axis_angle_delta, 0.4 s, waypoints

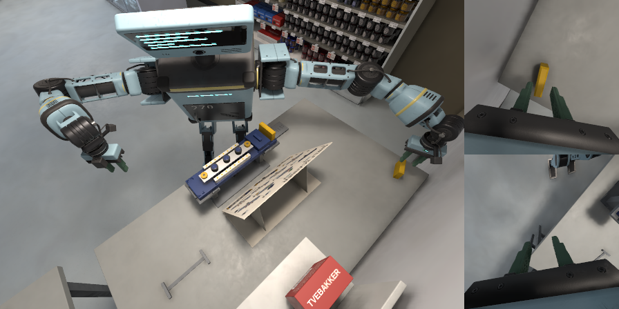R 411 -340 243, 0 0 -100, 0 100 0, 41. L 323 806 94, 0 0 -100, -49 -87 0, 36. Base. Camera 798 129 887, -56 -6 -83, -1 100 -7

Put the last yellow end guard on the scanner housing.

right position: 0.0 0.0 0.0
left position: -0.1 0.2 -5.5
base: 0.0 0.0 0.0
